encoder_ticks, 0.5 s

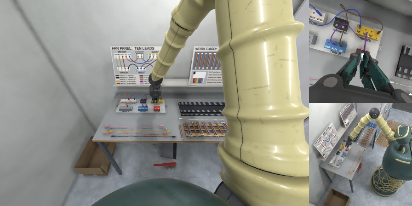R joints 147 5 5 115 -45 -18 61, 738 -231 134, 31 -10 -95, -32 -95 0, 8. Torso joints 581. Base. Head -18 40. Camera 131 -25 639, 73 -24 -64, -31 -95 0
3715,2105,2107,3361,1531,1839,2741,8,581,0,0,2048,1842,2503

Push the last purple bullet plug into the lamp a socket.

3702,2093,2099,3361,1532,1856,2748,0,581,0,0,2048,1842,2503
